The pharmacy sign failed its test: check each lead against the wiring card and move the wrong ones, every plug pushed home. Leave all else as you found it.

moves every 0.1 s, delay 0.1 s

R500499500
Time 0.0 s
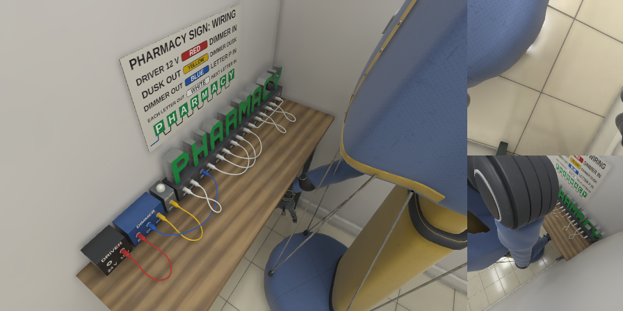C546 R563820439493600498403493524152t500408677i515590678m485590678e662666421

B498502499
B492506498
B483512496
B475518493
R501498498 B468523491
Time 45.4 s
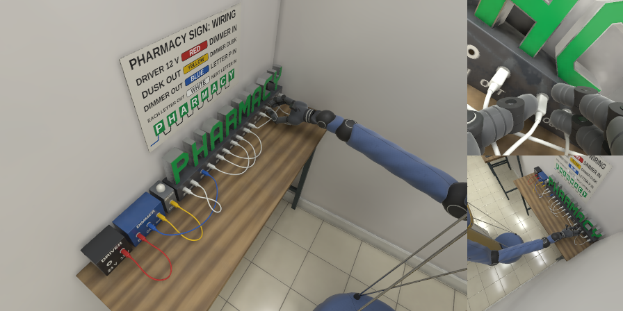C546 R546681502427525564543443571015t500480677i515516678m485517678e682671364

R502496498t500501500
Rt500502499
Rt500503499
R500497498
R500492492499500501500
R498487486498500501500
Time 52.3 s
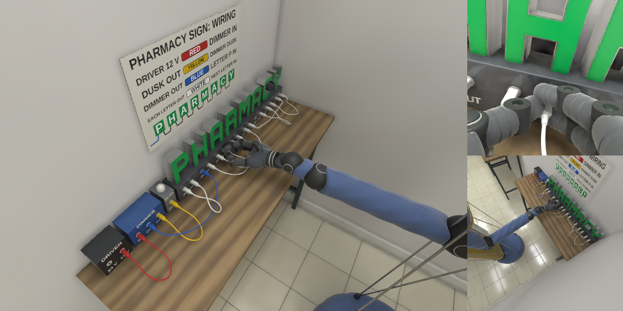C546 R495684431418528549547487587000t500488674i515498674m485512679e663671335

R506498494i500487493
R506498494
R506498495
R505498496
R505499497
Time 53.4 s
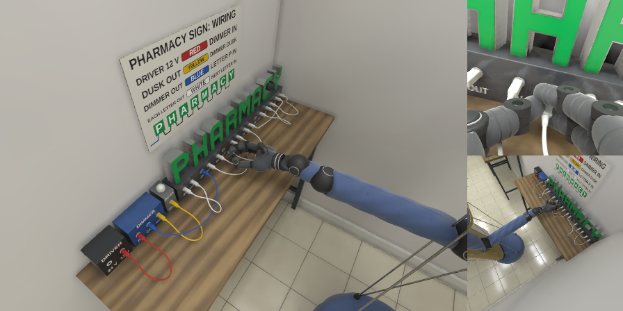C546 R499684428418528549547487587000t500489674i515498674m485512678e667671332

R500497499
R501493499501500499500
R501489499
R502486500502500499500
R503485502502500498500
R505486505502500498500
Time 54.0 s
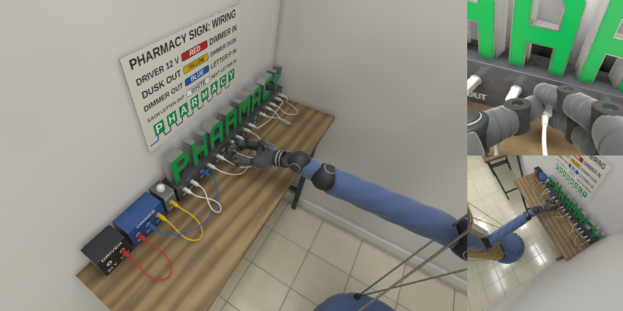C546 R500679429418529550547484587000t500489674i515498674m485512678e667671332

R508488508503501499500
R510492511503501498500
R510494514503500498500
R510494515503500498500e508501516
R511495516504501498500
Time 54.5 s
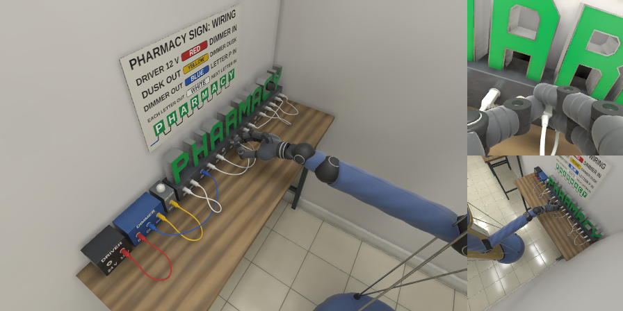C546 R505675436419529552547478586000t500489674i515498674m485512678e670672337

R512496517504501498500
R512497516503500498500
R512498516503500498500
R513499517504501497500
R513499517504501497500
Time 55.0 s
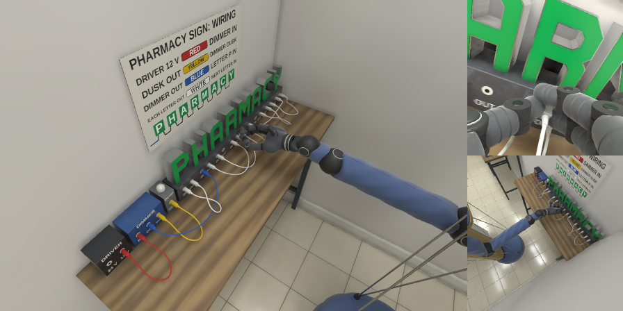C546 R512674446421529554546470583000t500489674i515498674m485512678e674672344

R513498518504501498500
R514497518504501498500
R514498517504500497500
R514498518504500497500
R514499519504501498500
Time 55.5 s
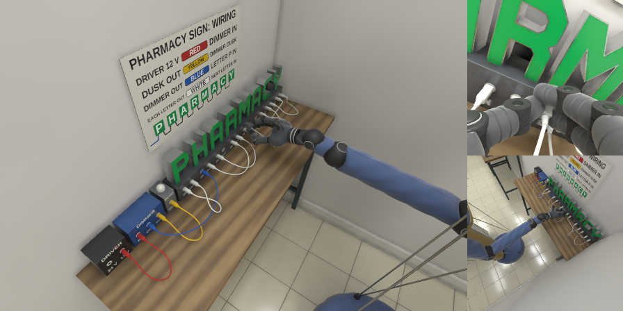C546 R519674457423529557545462580000t500489674i515498674m485512678e679672350

R513500518504501498500
R513501517504501497500e510499517
R512501517504500497500
R511501517503500498500
R512501517503501498500
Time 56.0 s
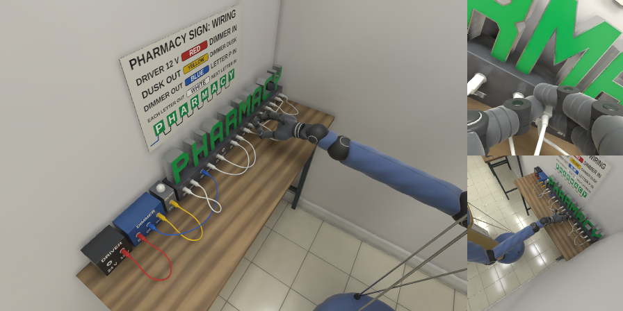C546 R526675467425528560544454577000t500489674i515498674m485512678e684671358

R511502515503501498500
R509503516504500498500
R508503516504500498500
R508505514503501498500
R507507511502501498500
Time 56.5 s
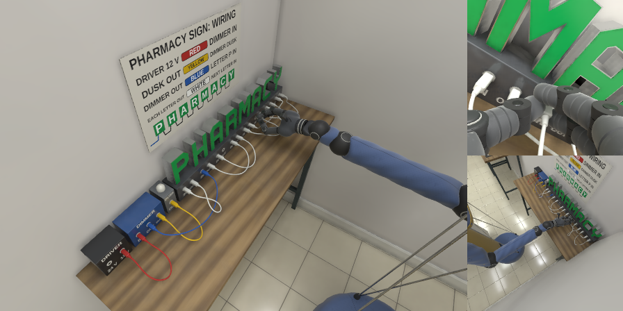C546 R531678477427528562543448574000t500489674i515498674m485512678e687670363

R505508509502500498500
R503509507503500498500
R501510504
R499508501502501499500
R499504500
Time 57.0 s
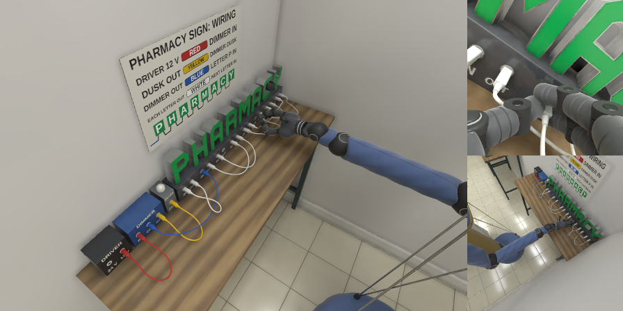C546 R532683481428527564542444571000t500489674i515498674m485512678e687670365

hold
hold
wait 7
R499499501
R498500503
R498500503
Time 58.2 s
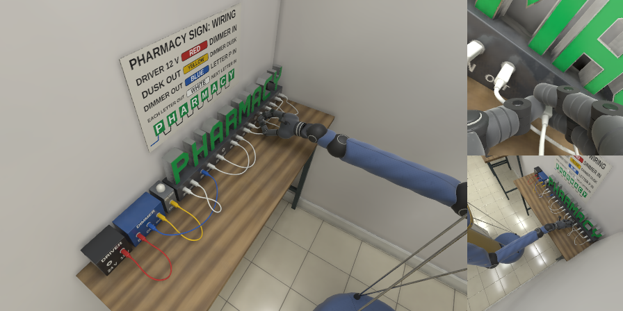C546 R532684481428527564542444571000t500489674i515498674m485512678e686670365

R498499501
R498498501
R497499502
R497499502
R496499502
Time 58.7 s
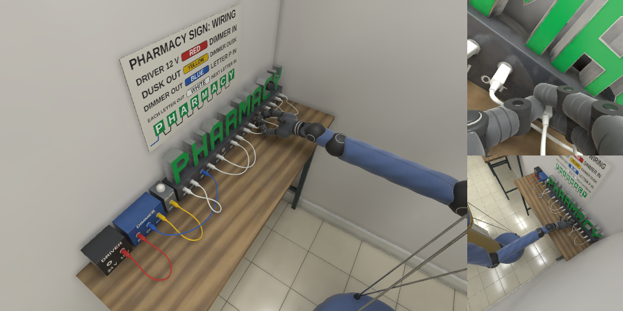C546 R531685483428527564542444571000t500489674i515498674m485512678e685670366

R496499502
R495498502
R494498503
R494498503
hold
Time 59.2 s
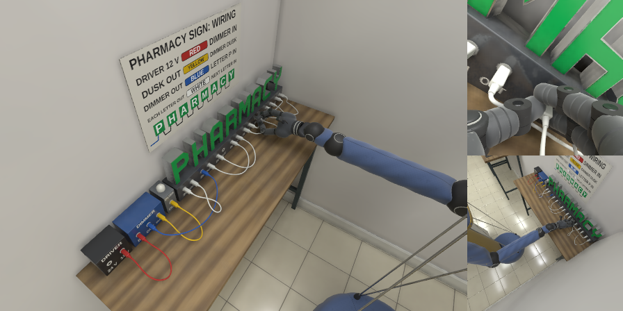C546 R530685483428527564542444571000t500489674i515498674m485512678e683670367

R496498502
hold
hold
R499498500m500476489
R500498499t500517492i500492496m500480491
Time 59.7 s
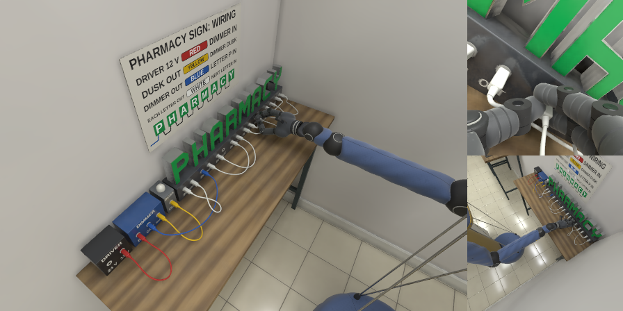C546 R529685483428527564542444571000t500489674i515498674m485512678e683670367

Rt500505498i500506501m500492496
R501498498t500495502i500517503m500503499
R504496496t500492503i500518504m500505500
R507493494t500491503m500504499
R509490493t500493502
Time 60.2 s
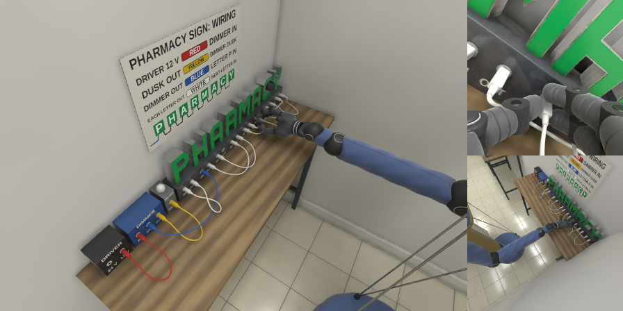C546 R530684483428527564542444571007t500484676i515513677m485516678e685670366

R508488493t500495501m500501500
R505491495t500498501i500501500
Rt500501500
Rt500502499m500499500
Rt500502499
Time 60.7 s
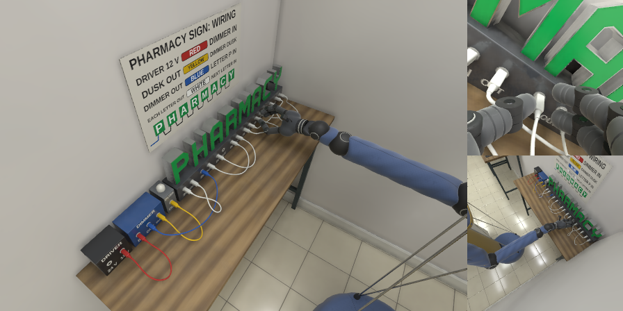C546 R533681481428527564542444571015t500479677i515517678m485518678e687670364

R500498498
R499493493499499501500t500501500
R498488487498499501500
R494488482498500502500
R490489479497500503500e495501491
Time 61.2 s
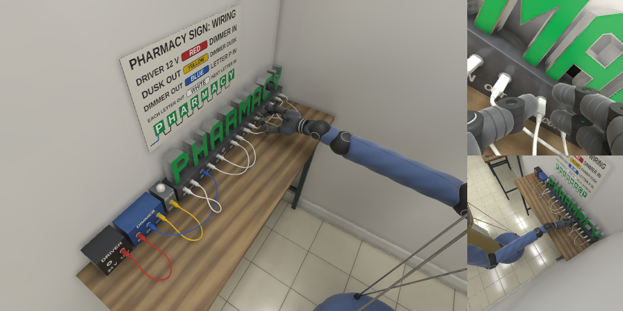C546 R532678477427528563542446572013t500481677i515517678m485517678e687670362

R488490476497500502500
R487490474497500502500
R486492472496499503500
R484494471496499504500
R482495470496499504500
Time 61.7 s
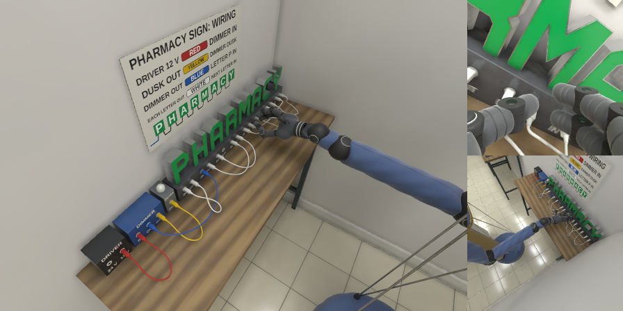C546 R525674464426528561544453576013t500482677i515517678m485517678e682671353

R481496468496500503500
R480496467496500503500
R479497467496499504500e487501483
R479498467495499504500
R480499466495499503500
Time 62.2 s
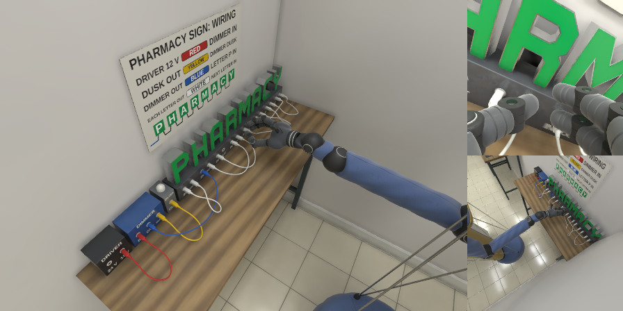C546 R514673446423528558546462580013t500482677i515517678m485517678e675672341

R479499466496500503500
R479499467496500504500
R479499467495499504500
R480500468495499503500e489498485
R481501470496499503500
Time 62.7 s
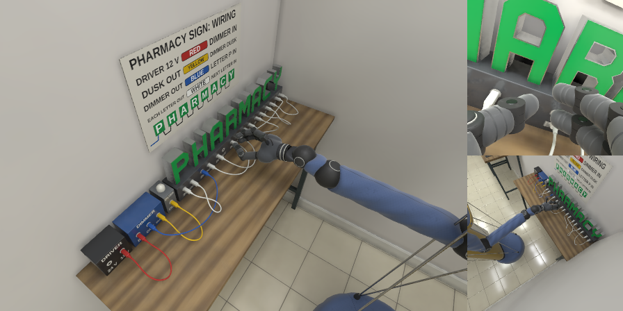C546 R502673429421528554548473584013t500482677i515517678m485517678e667671330

R481502472496499503500e493500498
R481504473496499503500e497501509
R482504476497500503500
R483505478497500503500e491499496
R484506479497499502500e495501505
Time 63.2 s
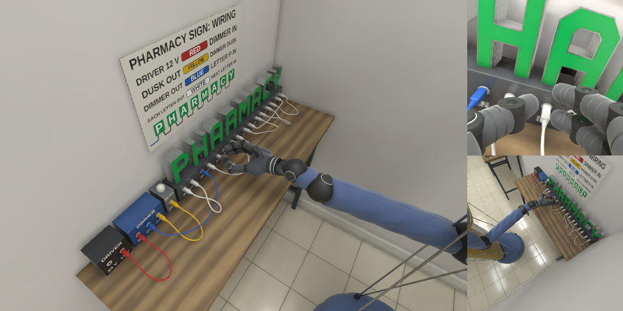C546 R492675414419527552549482586013t500482677i515517678m485517678e663671328

R486506483497499502500e498502515
R488506487
R493503492499500501500e496500504
hold
hold
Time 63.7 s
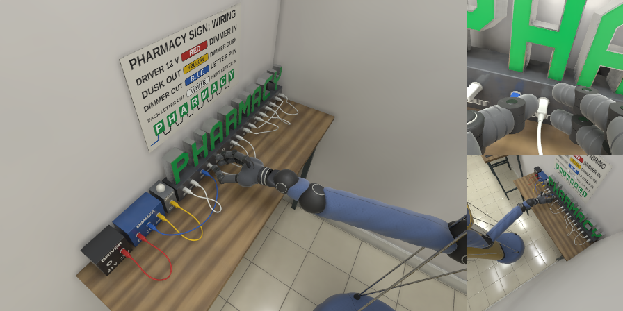C546 R486679408418527551549487586013t500482677i515517678m485517678e661671331

R500498498
hold
R498500500
R497501501
R496501502
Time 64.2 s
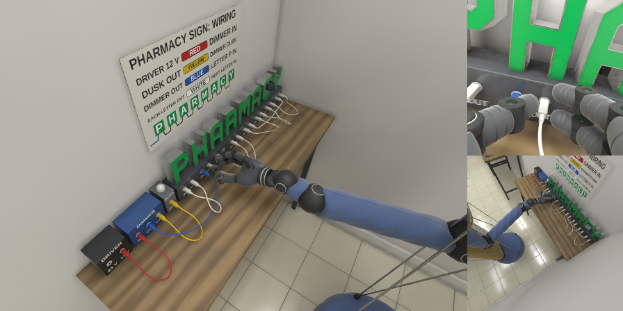C546 R485679408418527550549487586013t500482677i515517678m485517678e661671332

R496501502
R497502501
R497503501
R497503501
R497502501
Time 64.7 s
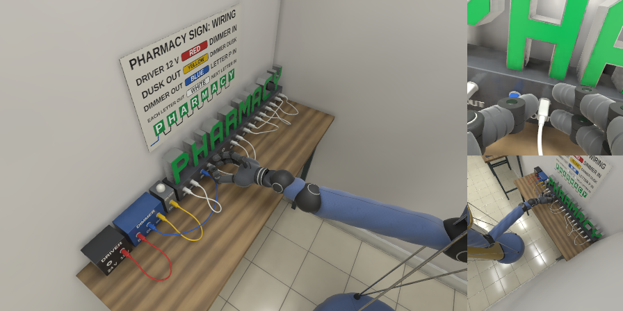C546 R483681410418527550549487586013t500482677i515517678m485517678e659671333

R497502501
R497503501
R497503500
R498502500
R499501500
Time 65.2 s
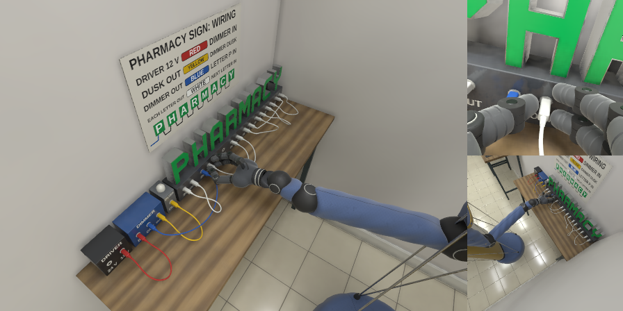C546 R481683411418527550549487586013t500482677i515517678m485517678e657671334

hold
hold
R501501498t500503500i500496500m500497500
R501502498t500505500i500494500m500495500
hold
Rt500499500i500494500m500499500
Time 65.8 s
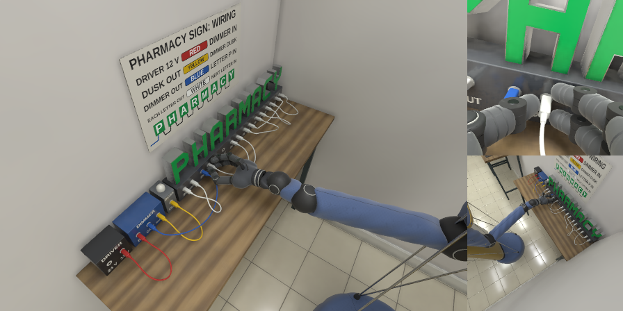C546 R481684411418527550549487586007t500484677i515513678m485515678e657671334

Rt500499500i500494500
Ri500494500
Ri500494500
Rt500506498i500496498m500495498
Rt500517493i500489494m500487495
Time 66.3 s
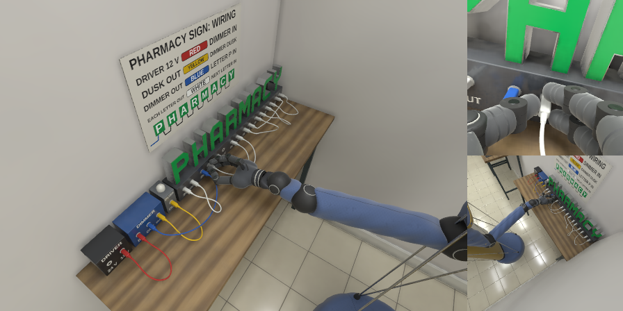C546 R481684411418527550549487586004t500483677i515505679m485515678e657671334

Rt500526487i500483490m500479491
Rt500527485i500483490m500477489
Rt500524486i500485492
R502498498
R503498497t500523487
